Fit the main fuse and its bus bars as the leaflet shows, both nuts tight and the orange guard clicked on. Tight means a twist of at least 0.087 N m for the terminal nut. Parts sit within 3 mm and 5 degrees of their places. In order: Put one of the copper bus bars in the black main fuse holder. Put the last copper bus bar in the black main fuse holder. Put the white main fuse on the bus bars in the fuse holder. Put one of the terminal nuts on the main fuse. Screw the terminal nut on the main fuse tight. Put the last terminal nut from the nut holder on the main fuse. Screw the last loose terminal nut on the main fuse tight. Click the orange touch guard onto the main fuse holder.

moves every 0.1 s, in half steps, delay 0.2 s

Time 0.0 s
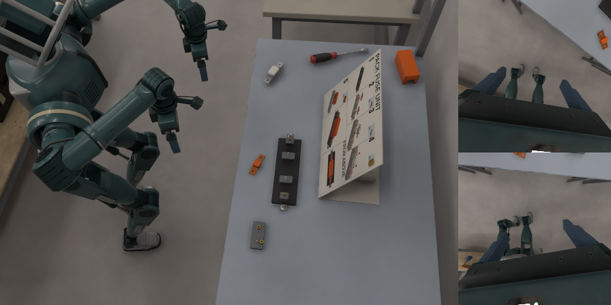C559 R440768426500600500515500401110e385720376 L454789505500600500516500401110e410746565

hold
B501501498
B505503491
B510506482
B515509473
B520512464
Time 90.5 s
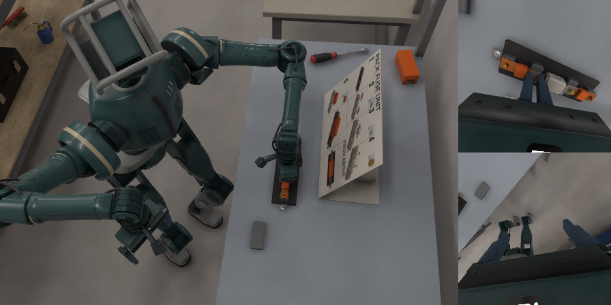C559 R430768347500600500437500422110e355720354 L518837424500600500519500598009e526777499

L500500500500612500500
L500500500500614500500
L500500500500614500500
L500500500500614500500e501488496
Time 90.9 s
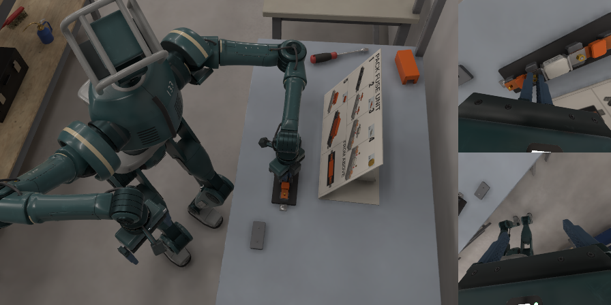C559 R430768347500600500437500422110e355720354 L518837425500600500592500539009e526777499

L500500500500614500500
L500500500500614500500
L502500500500612500500
L501500502500614500500
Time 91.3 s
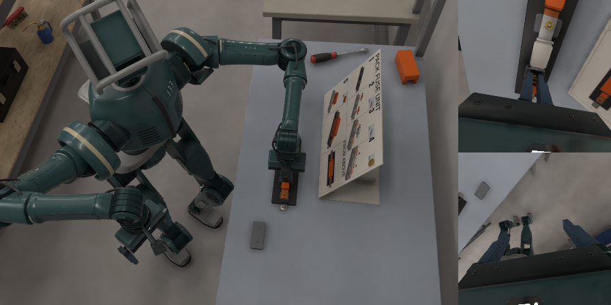C559 R430768347500600500437500422110e355720354 L519837425500600500594500465009e526775499

L501500502500616500500
L502500500500614500500
L502500500500614498500
L502500500500614498500e501488496
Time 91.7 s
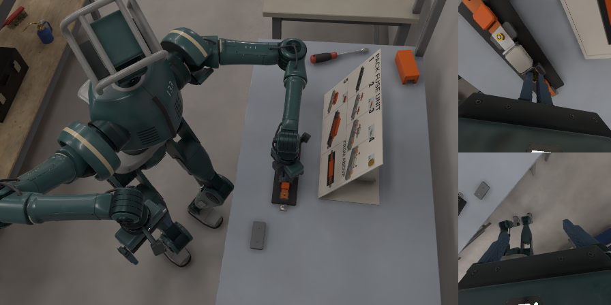C559 R430768347500600500437500422110e355720354 L519838424499600500534500406009e526775499

L502500500500614500500
L502500500500614500500
L502500500500614500500
L502500500500612500500
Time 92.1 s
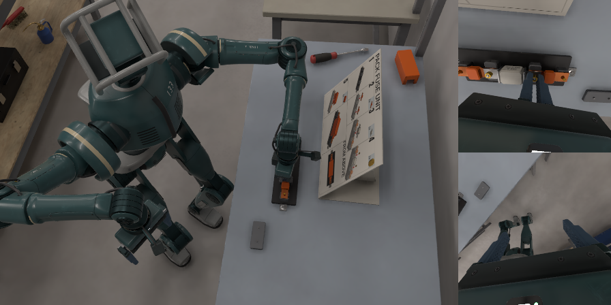C559 R430768347500600500437500422110e355720354 L519838424500600500449500414009e526773499

L502500500500596500500
L502500500500552498500
hold
L502500500500502500500
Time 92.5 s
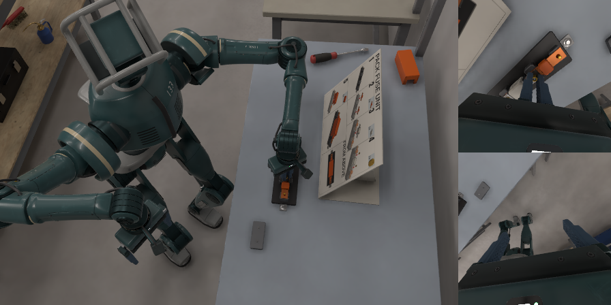C559 R430768347500600500437500422110e355720354 L519838424500600500407500463009e526773499

hold
hold
L502500500500498500515
L502500500500498500505
